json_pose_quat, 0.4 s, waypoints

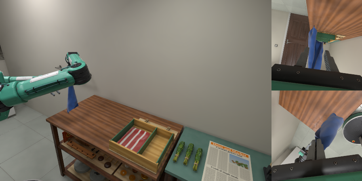R 604 -139 452, 18 35 -92, -68 -63 -38, 2. L 575 83 261, -1 -90 -44, 100 -1 0, 41. Base. Camera -193 -1162 912, 80 44 -41, 50 -86 5
{"right": {"position": [0.604, -0.139, 0.452], "rotation": [0.202, -0.902, 0.381, -0.016], "gripper": 0.002}, "left": {"position": [0.575, 0.083, 0.261], "rotation": [0.373, 0.601, 0.597, -0.378], "gripper": 0.041}, "base": [0.000, 0.000, 0.000]}

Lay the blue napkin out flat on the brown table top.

{"right": {"position": [0.612, -0.140, 0.453], "rotation": [0.202, -0.946, 0.254, 0.012], "gripper": 0.001}, "left": {"position": [0.578, 0.064, 0.253], "rotation": [0.417, 0.571, 0.570, -0.419], "gripper": 0.045}}
